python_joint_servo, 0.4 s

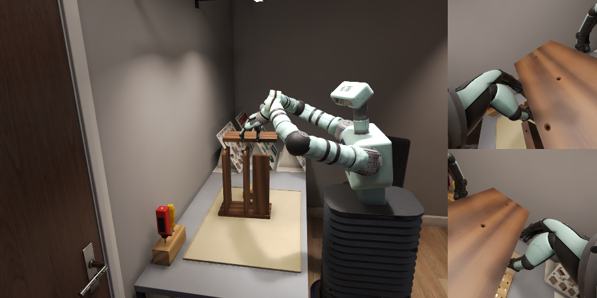R joints 106 58 -60 98 109 -99 104, 554 -87 393, 3 25 -97, 100 -6 2, 50, tips 12 8 104, 18 71 105, 3 71 105. L joints 109 54 -62 97 109 -103 112, 550 62 395, 5 -24 -97, -99 -12 -2, 45, tips 7 -13 104, 13 -72 105, 3 -70 105. Torso joints 231. Base. Camera 356 1521 821, 21 -93 -31, -98 -21 -4
right.servo_j([1.845, 1.006, -1.042, 1.703, 1.900, -1.735, 1.817])
right.gripper.move(0.050)
right.move_thumb(0.012, 0.008, 0.104)
right.move_index(0.018, 0.071, 0.105)
right.move_middle(0.003, 0.071, 0.105)
left.servo_j([1.895, 0.935, -1.075, 1.693, 1.895, -1.803, 1.955])
left.gripper.move(0.045)
left.move_thumb(0.007, -0.013, 0.104)
left.move_index(0.013, -0.072, 0.105)
left.move_middle(0.003, -0.070, 0.105)
torso.move(0.231)
base.move(0.000, 0.000, 0.000)

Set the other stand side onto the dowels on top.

right.servo_j([1.886, 0.801, -1.084, 1.537, 1.812, -1.701, 1.836])
right.gripper.move(0.051)
right.move_thumb(0.023, 0.008, 0.104)
right.move_index(0.023, 0.071, 0.105)
right.move_middle(0.003, 0.072, 0.105)
left.servo_j([1.795, 1.041, -1.022, 1.680, 1.864, -1.734, 1.783])
left.gripper.move(0.047)
left.move_thumb(0.013, -0.010, 0.104)
left.move_index(0.018, -0.069, 0.105)
